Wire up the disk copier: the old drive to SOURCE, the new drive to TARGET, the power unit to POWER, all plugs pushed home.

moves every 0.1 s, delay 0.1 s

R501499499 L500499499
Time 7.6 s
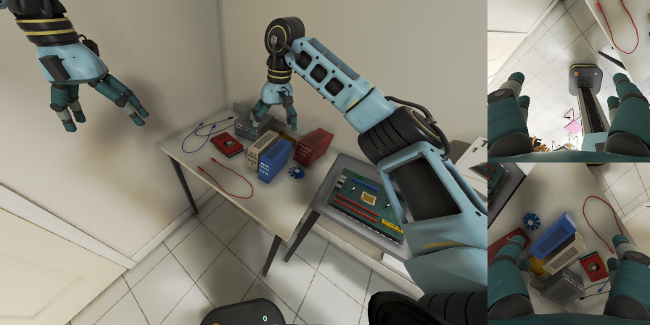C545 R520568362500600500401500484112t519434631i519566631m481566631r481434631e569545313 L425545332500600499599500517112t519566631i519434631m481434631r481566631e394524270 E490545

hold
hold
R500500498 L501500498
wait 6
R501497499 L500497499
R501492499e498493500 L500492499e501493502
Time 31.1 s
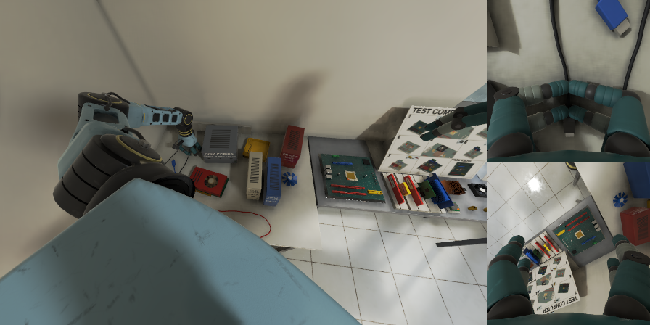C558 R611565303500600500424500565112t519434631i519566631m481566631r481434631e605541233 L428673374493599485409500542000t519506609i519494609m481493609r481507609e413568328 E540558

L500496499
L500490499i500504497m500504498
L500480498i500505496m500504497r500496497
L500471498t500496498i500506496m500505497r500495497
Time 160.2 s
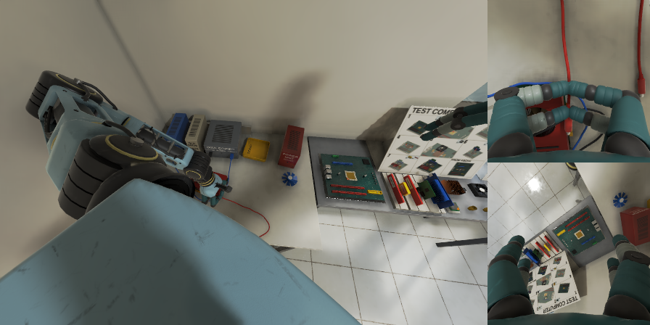C558 R611565303500600500424500565112t519434631i519566631m481566631r481434631e605541234 L471660314514599491448499414000t519505607i519495607m481494608r481507608e406555324 E540558

L504497542499551499500
L502497540499552498500
L499496539499551498500
L495495538499551499500
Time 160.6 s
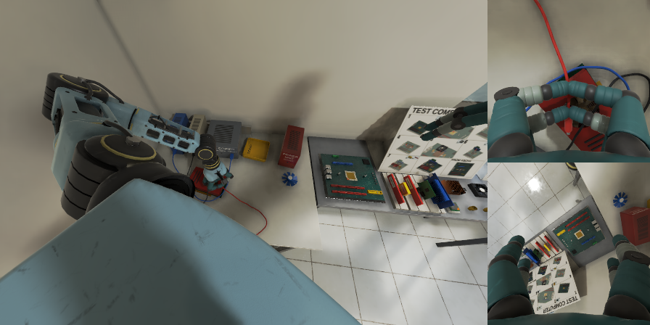C558 R611565303500600500424500565112t519434631i519566631m481566631r481434631e605541233 L472659327508598483411499454000t519505607i519495607m481494608r481507608e409558327 E540558

L493495537499547500500
L493497532500536500500e511504509
L493500527500524500500
L496503522
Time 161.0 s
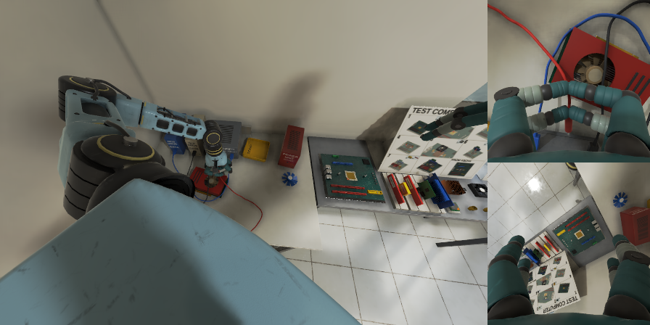C558 R611565303500600500424500565112t519434631i519566631m481566631r481434631e605541233 L470658338500598480400500499000t519505607i519495607m481494608r481507608e412559329 E540558

L497505518
L499504512
L500502507
hold
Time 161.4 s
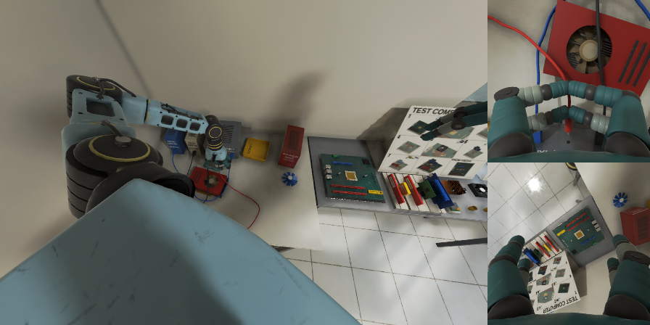C558 R611565303500600500424500565112t519434631i519566631m481566631r481434631e605541233 L469659344499598480400500506000t519505607i519495607m481494608r481507608e413560330 E540558

hold
hold
hold
L500501502
L501502506
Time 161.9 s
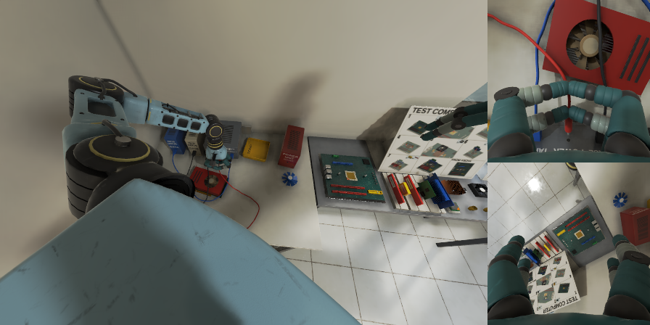C558 R611565303500600500424500565112t519434631i519566631m481566631r481434631e605541233 L469660345499598480400500506000t519505607i519495607m481494608r481507608e414560330 E540558

L501503508
L501503509
L501503507
L502502505
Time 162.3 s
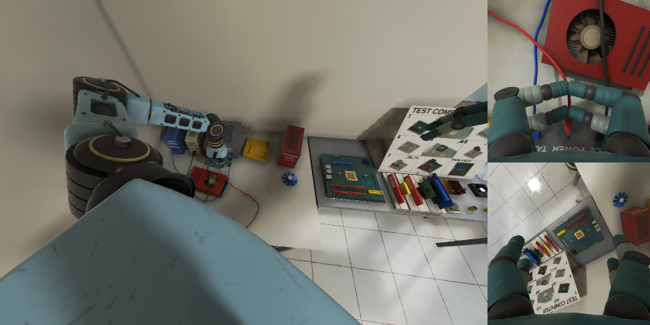C558 R611565303500600500424500565112t519434631i519566631m481566631r481434631e605541233 L469661347499598480400500506000t519505607i519495607m481494608r481507608e415561331 E540558

L501501503
hold
hold
hold
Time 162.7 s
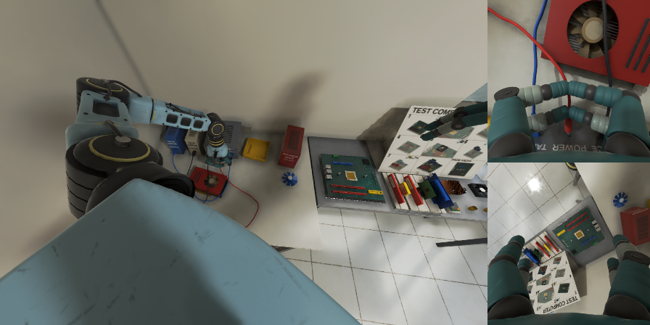C558 R611565303500600500424500565112t519434631i519566631m481566631r481434631e605541233 L469661349499598480400500506000t519505607i519495607m481494608r481507608e416562331 E540558

hold
L500500499
L499500500
L499501501
L499501502
L500500503
L500500503
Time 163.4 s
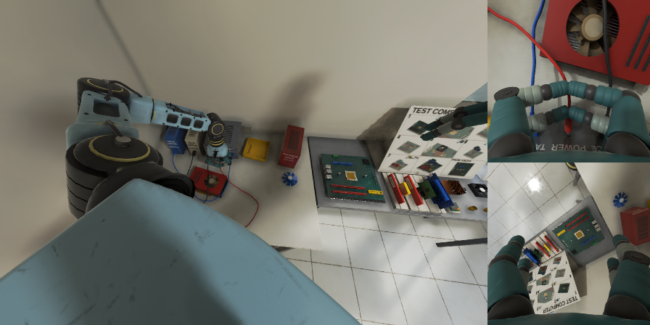C558 R611565303500600500424500565112t519434631i519566631m481566631r481434631e605541233 L469662350499598480400500506000t519505607i519495607m481494608r481507608e416562332 E540558

L500499504
L500498504
L500498504
hold
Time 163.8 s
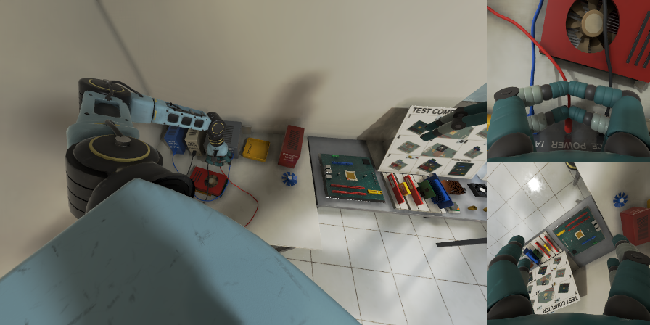C558 R611565303500600500424500565112t519434631i519566631m481566631r481434631e605541234 L469662351499598480400500506000t519505607i519495607m481494608r481507608e416562332 E540558

hold
hold
L500500504
L500500506
L500500507
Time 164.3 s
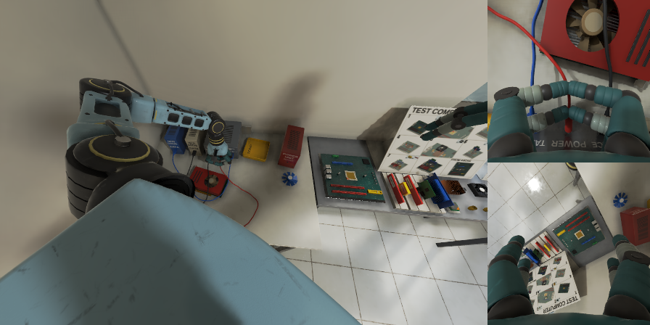C558 R611565303500600500424500565112t519434631i519566631m481566631r481434631e605541234 L469662351499598480400500506000t519505607i519495607m481494608r481507608e417563332 E540558

L500499509
L500500509
L500500508
L500500508
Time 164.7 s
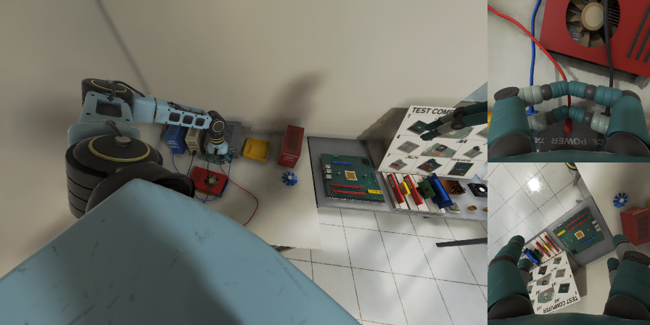C558 R611565303500600500424500565112t519434631i519566631m481566631r481434631e605541234 L469662353498598480400500506000t519505607i519495607m481494608r481507608e417563333 E540558

L501499508
hold
hold
L501499508r500484485
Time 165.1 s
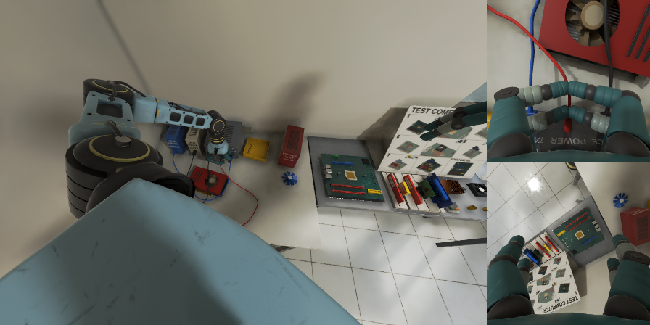C558 R611565303500600500424500564112t519434631i519566631m481566631r481434631e605541235 L469662354498598480400500506000t519505607i519495607m481494609r481507608e418563334 E540558

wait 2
L501499503
L501499499
L501499498t500495496i500509492m500510490r500490490
Lt500506500i500497499m500498497r500502497
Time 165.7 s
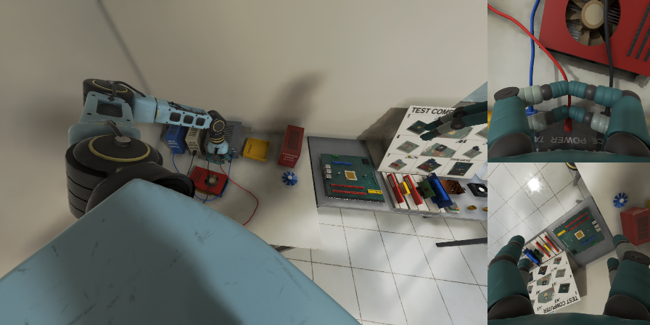C558 R611565303500600500424500565112t519434631i519566631m481566631r481434631e605541235 L469662353499598480400500506000t519505607i519495607m481494609r481507608e417563333 E540558

Lt500511502i500488502m500489501r500510501
Lt500512502i500487502m500486501r500512501
Lr500511502
Lm500495501r500505501
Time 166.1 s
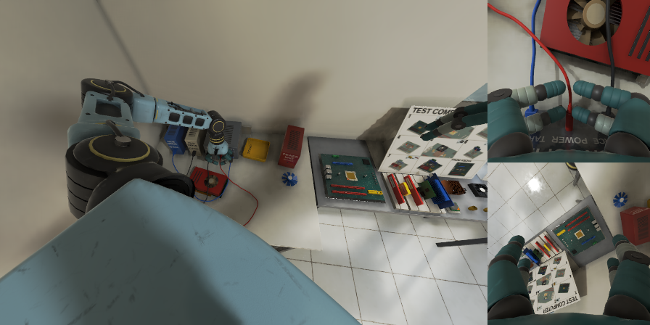C558 R611565303500600500424500565112t519434631i519566631m481566631r481434631e605541233 L469662352499598480400500506015t519516609i519485609m481484609r481516608e417563332 E540558

Lm500499500
L500498498t500503500i500497500m500498500r500502500
L500492495
L501484491500501500500t500503500i500497500m500497500r500503500
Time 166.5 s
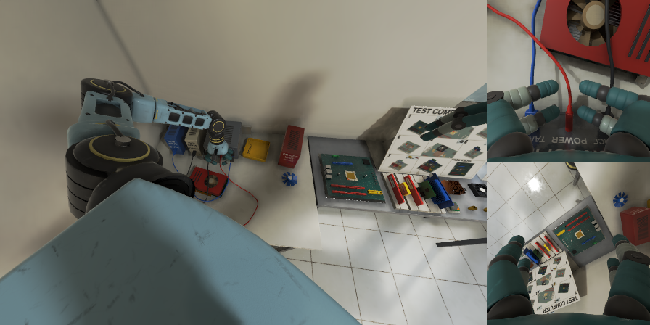C558 R611565303500600500424500565112t519434631i519566631m481566631r481434631e605541233 L469661352499598480400500506024t519520609i519480609m481480609r481520609e417563332 E540558

L506475488501502500500t500502500
L515470485501505499500t500502500i500498500m500498500r500502500
L532466484503510499500
L551463483504514498500t500501500i500498500m500498500r500501500
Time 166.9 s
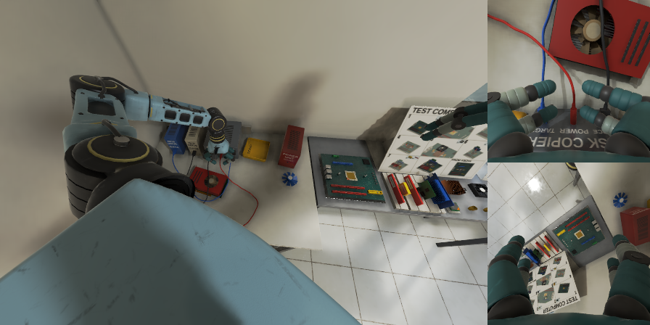C558 R611565303500600500424500565112t519434631i519566631m481566631r481434631e605541233 L473653348499598482401501510028t519523609i519478609m481478609r481522609e415560331 E540558

L566461484505518498500t500501500r500501500
L574460484506520498500t500501500r500501500
L578460483506521498500r500501500e549511523
L579461482507521497500t500501500i500499500m500499500r500501500e557508523
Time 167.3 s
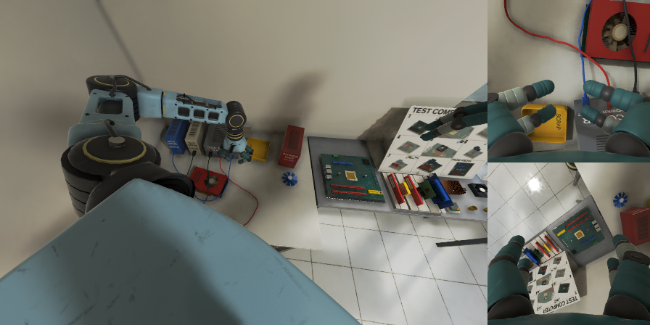C558 R611565303500600500424500565112t519434631i519566631m481566631r481434631e605541233 L494642344497599488405501530031t519524609i519476609m481476609r481523609e425563337 E540558

L578461481507521497500
L577462481507521497500t500501500m500499500r500501500
L575464482507520497500
L571466484506519497500
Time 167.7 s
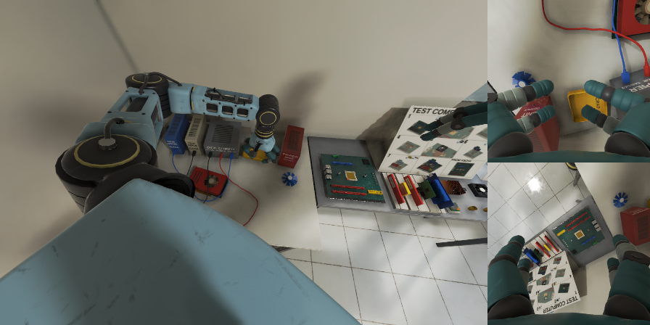C558 R611565303500600500424500565112t519434631i519566631m481566631r481434631e605541233 L518630339498600495414501551033t519525609i519476609m481476609r481524609e444565343 E540558

L559471486505516497500
L545477488504512498500
L527485492503508498500
L514492495
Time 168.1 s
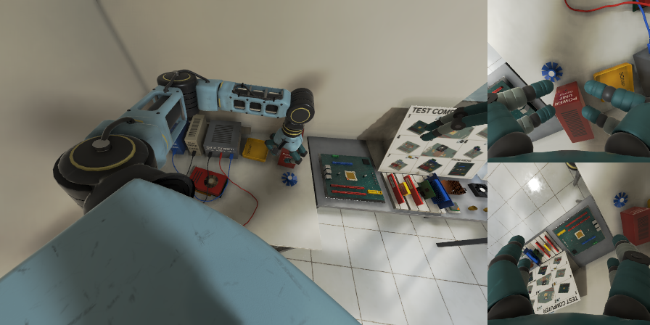C558 R611565303500600500424500565112t519434631i519566631m481566631r481434631e605541233 L534622336500600500422500563033t519525609i519476609m481475609r481525609e458564343 E540558

hold
hold
hold
hold
B499502504
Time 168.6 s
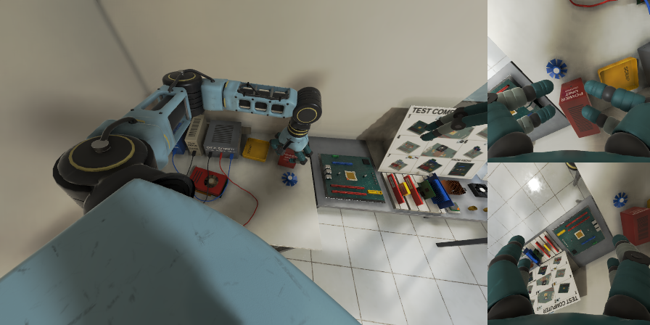C558 R611565303500600500424500565112t519434631i519566631m481566631r481434631e605541233 L536622335501600501423500564033t519525609i519476609m481475609r481525609e460564343 E540558

B494509517
B487518535
B481526552
B478530562
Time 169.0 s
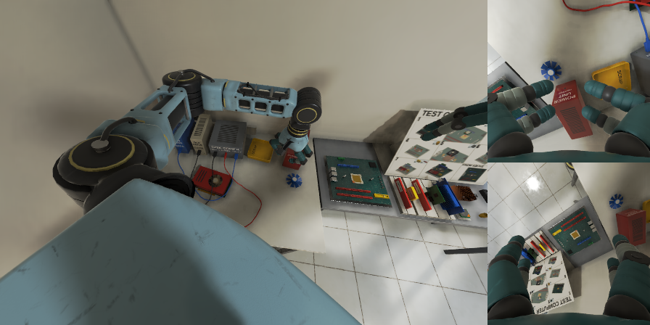C558 R610566303499600500424499565112t519434631i519566631m481566631r481434631e600541237 L534622336500600501423499564033t519525609i519476609m481475609r481525609e452564344 E540558

B477532565
B478530561
B481526551
B487518536
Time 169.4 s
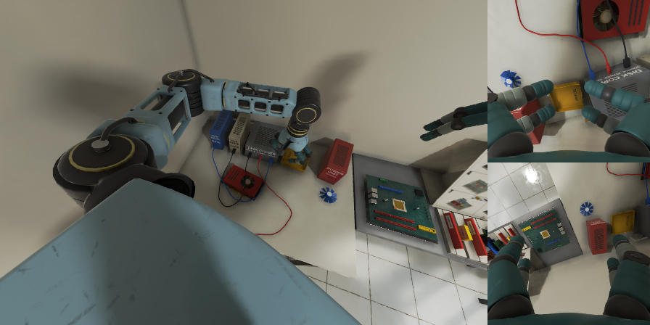C558 R611564302501600500424501565112t519434631i519566631m481566631r481434631e607541232 L536622335501600501423501564033t519525609i519476609m481475609r481525609e461564342 E540558

B494508518
hold
L504500498500500501500
hold
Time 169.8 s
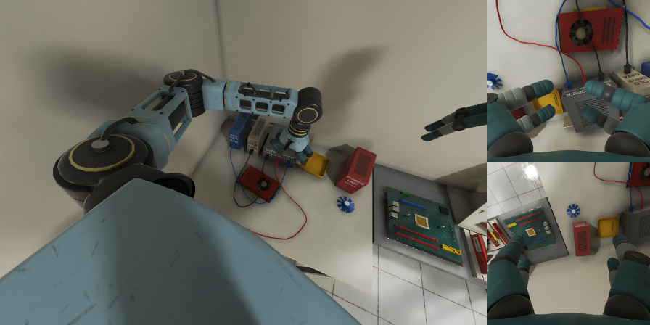C558 R612565303500600500424500565112t519434631i519566631m481566631r481434631e606541233 L536622335501600501423500564033t519525609i519476609m481475609r481525609e461564343 E540558

hold
hold
hold
hold
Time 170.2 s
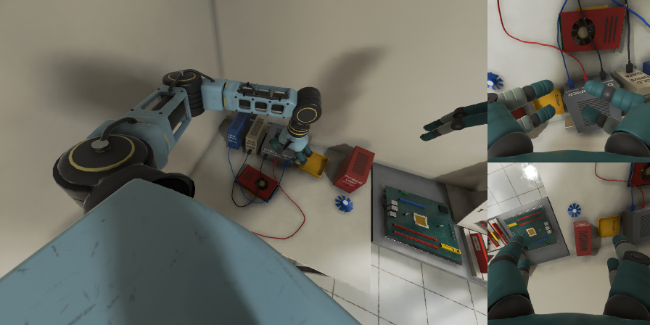C558 R611565303500600500424500565112t519434631i519566631m481566631r481434631e605541233 L536622335501600501423500564033t519525609i519476609m481475609r481525609e460564343 E540558

hold
hold
hold
hold
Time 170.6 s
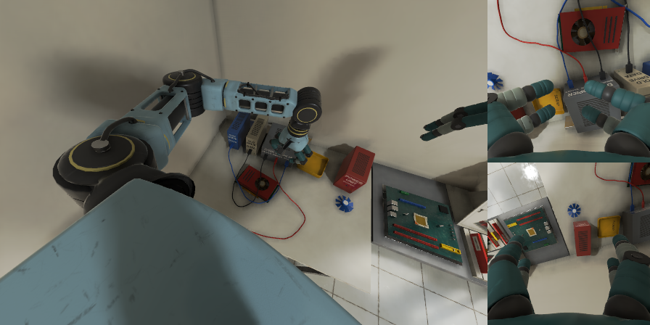C558 R611565303500600500424500565112t519434631i519566631m481566631r481434631e605541233 L536622335500600501423500564033t519525609i519476609m481475609r481525609e460564343 E540558

hold
hold
hold
hold
hold
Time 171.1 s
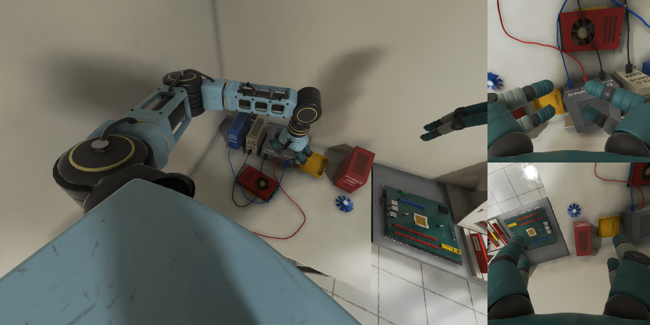C558 R611565303500600500424500565112t519434631i519566631m481566631r481434631e605541233 L536622335500600501423500564033t519525609i519476609m481475609r481525609e460564343 E540558

hold
R492508497500496500500t500501500e502502497
R483518494499491500500t500505502i500492503m500492503r500508503e505502490
R470532490499483500500t500504500i500496500m500496500r500504500e508502485
R459544486498476501500t500504499i500497499m500497499r500503499e509499481
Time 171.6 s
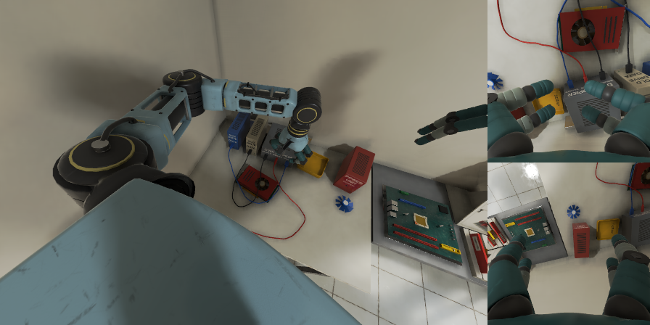C558 R607569302501600500419501559107t519438632i519561633m481561633r481439633e606542231 L536622335500600501423500564033t519525609i519476609m481475609r481525609e460564343 E540558

R449555483497471502500t500502499i500499499m500499499r500501499e508506484
R442562482496468502500t500504499i500492499m500492499r500508499
R438565483496466502500t500505500i500496500m500496500r500504500
R437564483497466502500t500510500i500492500m500492500r500508500
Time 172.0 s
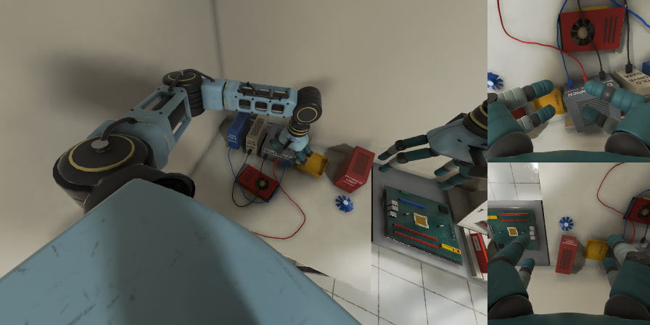C558 R591587297501600496405502530097t519443631i519556631m481556631r481444631e609545226 L536622336500600501423500564033t519525609i519476609m481475609r481525609e460564344 E540558

R437564483497466502500t500505500i500496500m500496500r500504500
R439563482497466502500t500505500i500491500m500491500r500509500
R441562481497466502500t500505500i500496500m500496500r500504500
R442561482497466501500t500507499i500492498m500492498r500508498
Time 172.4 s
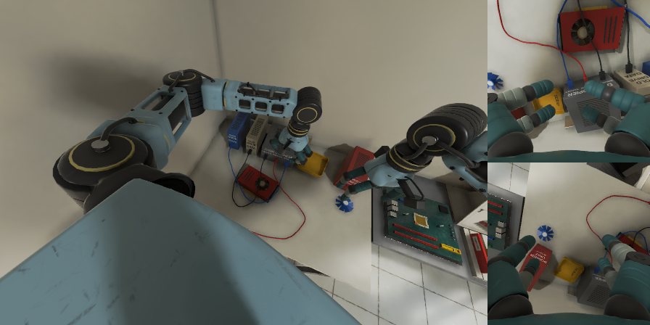C558 R573607293502600493400502494083t519450631i519549632m481549631r481451631e607553229 L536622335500600501423500564033t519525609i519476609m481475609r481525609e460564343 E540558

R442560483497466500500t500505500i500496500m500496500r500504500
R441560484497466500500t500506495i500493494m500493494r500507494
R441560484497466499500t500506491i500493491m500493491r500507491
R442560483497466499500t500511486i500486484m500486484r500514484
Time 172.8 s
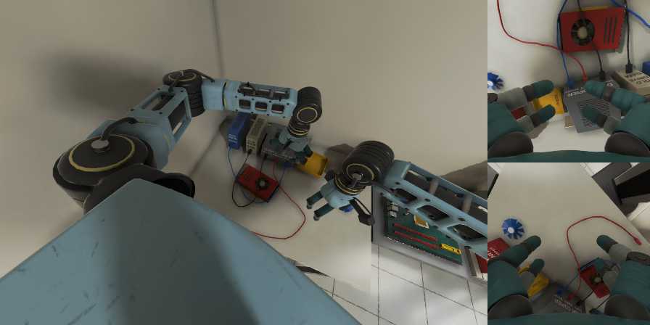C558 R555626288506599491409501459066t519459626i519541627m481541627r481459627e602562237 L536622336500600501423500564033t519525609i519476609m481475609r481525609e460564343 E540558

R442562482498466499500t500505492i500495492m500495492r500505492
R441563482498466499500t500508492i500490489m500490489r500510489
R439561481498465499500t500506494i500494494m500494494r500506494
R436556481498464499500t500507494i500495495m500495495r500505495
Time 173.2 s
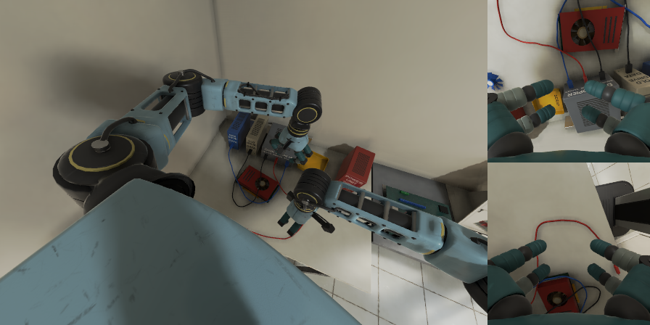C558 R537645283511599490430501429044t519470614i519530614m481530614r481470614e591572246 L536622336500600501423500564033t519525609i519476609m481475609r481525609e460564343 E540558

R433545479498465498500i500497497m500497497r500503497
R435535479499469499500t500503497i500497497m500497497r500503497
R449529483500478499500t500502498
R468527488t500503499i500496499m500496499r500504499
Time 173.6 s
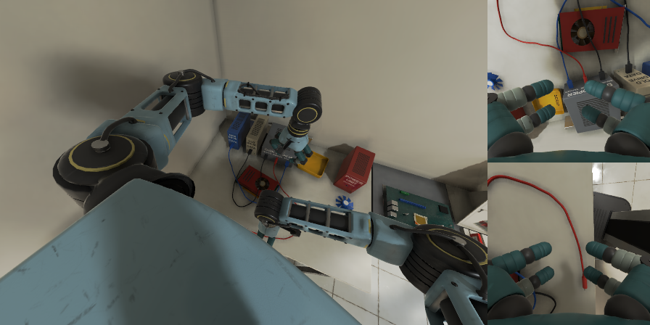C558 R518658277516598492458500409036t519474610i519526611m481526611r481474611e576580254 L536622335500600501423500564033t519525609i519476609m481475609r481525609e461564343 E540558

R484520494t500506497i500490496m500490496r500510496
Rt500502499i500497499m500497499r500503499
Rt500498501i500502500m500502500r500498500
R500501498t500497501i500505501m500505501r500495501
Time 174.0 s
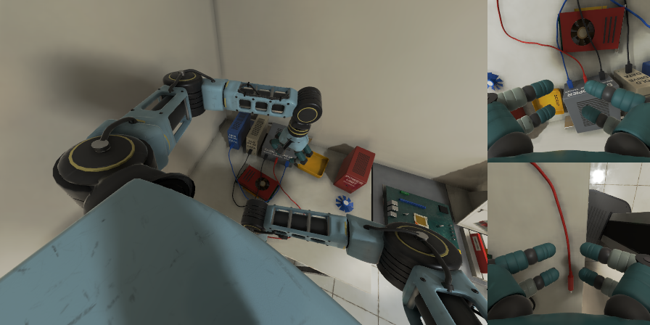C558 R514664276516599493462500407028t519477609i519521609m481521609r481479609e571583254 L536622336500600501423500564033t519525609i519476609m481475609r481525609e461564343 E540558

hold
Rt500499500
hold
hold
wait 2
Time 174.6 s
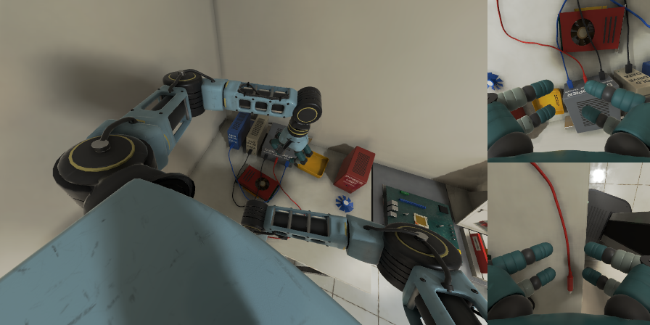C558 R514664276516599494462500407034t519475609i519525610m481525610r481475610e572583254 L536622336501600501423500564033t519525609i519476609m481475609r481525609e460564343 E540558

hold
R492507501500501500500t500502499i500498499m500498499r500502499
R485514504500502500500t500506497i500492496m500492496r500508496
R480520505t500505500i500495500m500495500r500505500
R481522505500502500500t500504501i500496501m500496501r500504501
R485520504t500504501i500497501m500497501r500503501
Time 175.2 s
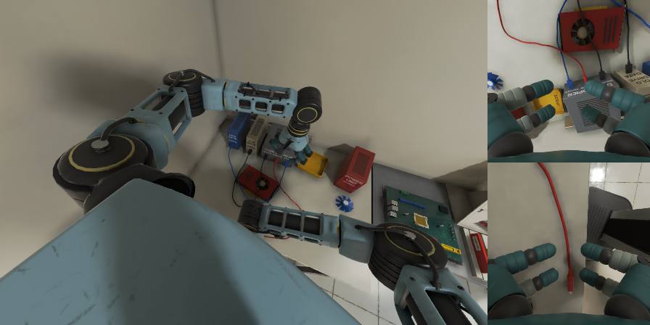C558 R510668277516598493461500408024t519480608i519520608m481520608r481480608e565586255 L536622336500600501423500564033t519525609i519476609m481475609r481525609e460564343 E540558

R490517502t500503499i500495498m500495498r500505498
R495511500t500501500i500499500m500499500r500501500
Rt500504498i500494497m500494497r500506497
Rt500507496i500490494m500491495r500509495
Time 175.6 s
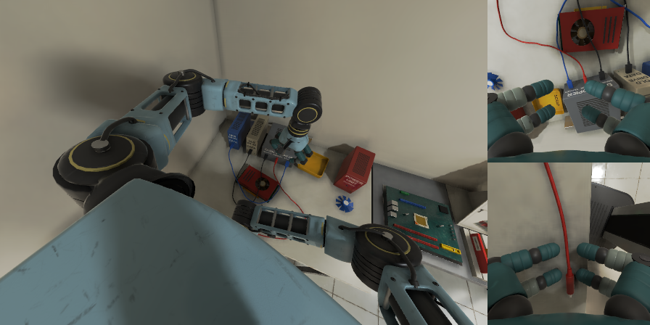C558 R507673279516598493460500408017t519483608i519516608m481516607r481484607e562588255 L536622336500600501423500564033t519525609i519476609m481475609r481525609e461564343 E540558

Rt500500501i500501501m500502502r500498502
Rm500505504r500495504
Rt500496503i500506504m500507506r500492506
Rm500507506r500493506
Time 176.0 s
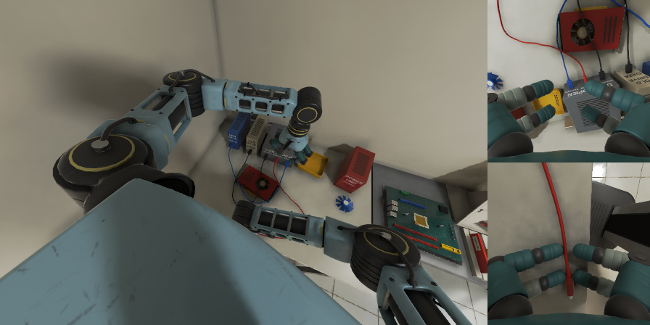C558 R507673279515599493460500408014t519484609i519515608m481513606r481487606e562588254 L536622336501600501423500564033t519525609i519476609m481475609r481525609e461564343 E540558

Rt500505500i500496501m500500505r500500505
Rt500505500m500498503r500502503
Rt500505500i500495500m500497502r500503502
Rt500505500i500495500m500496501r500504501
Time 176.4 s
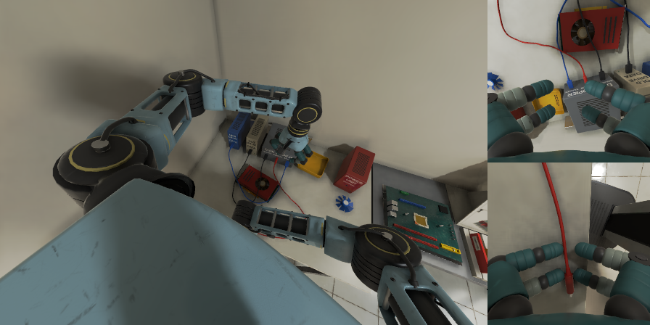C558 R507672279515599493460500408008t519488609i519513609m481512608r481487608e562588255 L536622336501600501423500564033t519525609i519476609m481475609r481525609e461564344 E540558

Rt500505500i500495500m500501501r500501501
Rt500505500i500495500r500498502
Rt500504500i500495500
Rt500501498i500498498m500498500r500501500
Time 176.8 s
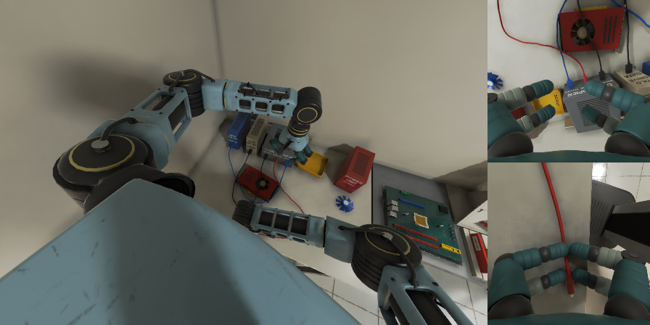C558 R507673279515599493460500408000t519494609i519508609m481511607r481489607e562588255 L536622336501600501423500564033t519525609i519476609m481475609r481525609e461564343 E540558

Rt500505495i500492493m500492496r500508496
R501501498t500509492i500486487m500486491r500514491
R500500499t500511491i500484485m500483488r500517488
hold
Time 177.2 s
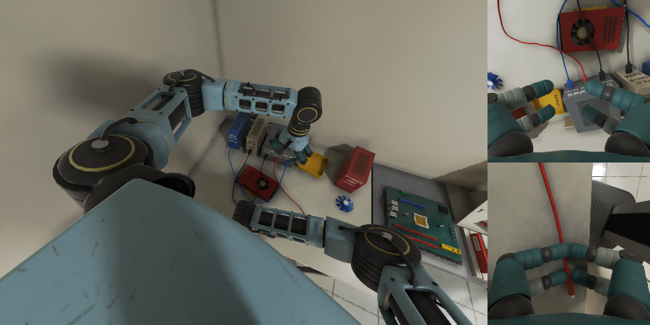C558 R507673279515599493460500408000t519495607i519505607m481508606r481492606e562588255 L536622336501600501423500564033t519525609i519476609m481475609r481525609e461564343 E540558

R500499499t500509492i500486487m500488491r500512491
R500498498t500508494i500488490m500490493r500510494
R500498497t500506496i500490493m500493496r500507496
R500497497t500504498i500493495m500495498r500504498
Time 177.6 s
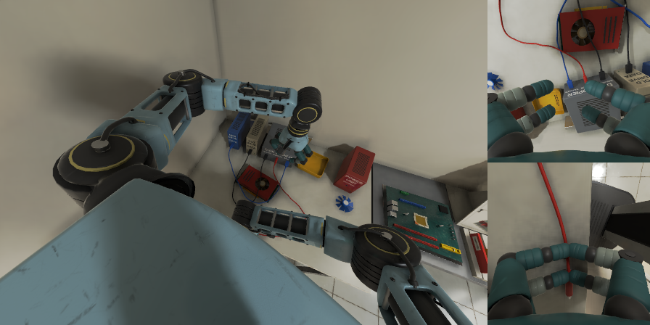C558 R507672279515599493460500408000t519496607i519505608m481507606r481494606e562588255 L536622336501600501423500564033t519525609i519476609m481475609r481525609e461564343 E540558

R500497497t500502499i500496497m500498499r500502499
R500496498i500496498m500499500r500501500
R500494498t500503498i500495497m500498499r500502499
R500489499t500504498i500494496m500497498r500503498
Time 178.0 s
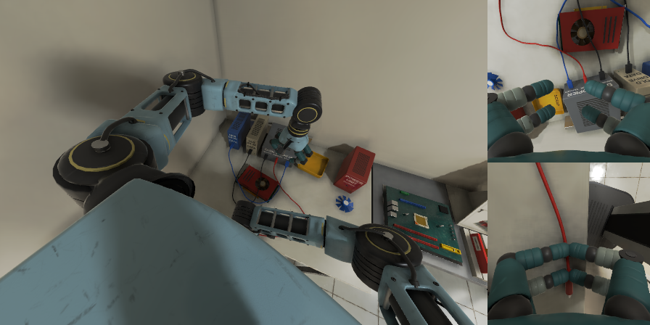C558 R507671278516599493460500408000t519495608i519506609m481507607r481493607e562588255 L536622336501600501423500564033t519525609i519476609m481475609r481525609e461564343 E540558

R500483499r500504498
R500475500t500505497i500493495m500496497r500504497
R499468500i500492495m500495497r500505497
R499469499t500505496i500492494r500505496
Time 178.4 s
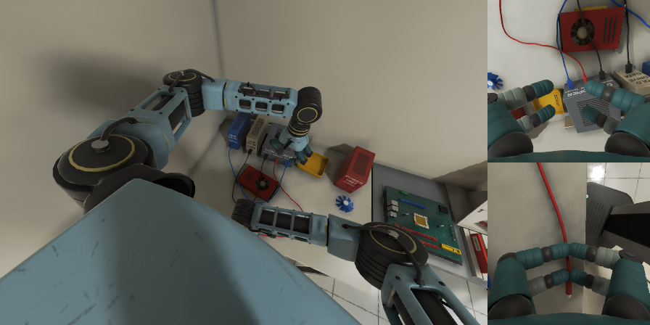C558 R507666278516599493460500408000t519495608i519506609m481507607r481493607e564585256 L536622336501600501423500564033t519525609i519476609m481475609r481525609e461564343 E540558

R500473499i500491494m500494496r500506496
R501483498t500506496i500490493m500493495r500507495
hold
Rt500506495i500490492m500492494r500508494
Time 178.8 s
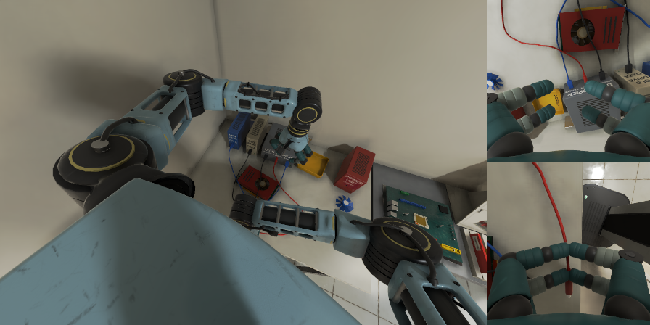C558 R506658278516599493460500408000t519495608i519506609m481507607r481493607e566583257 L536622336501600501423500564033t519525609i519476609m481475609r481525609e461564343 E540558

Rt500507495i500489492
R500499499t500507494i500489491m500491493r500509493
Ri500488490
Rt500508494m500490492r500510492
Rt500508494i500487490
Rt500508493i500487489m500489491r500511491 B503499498
Rt500509493i500486488r500511490 B513498492
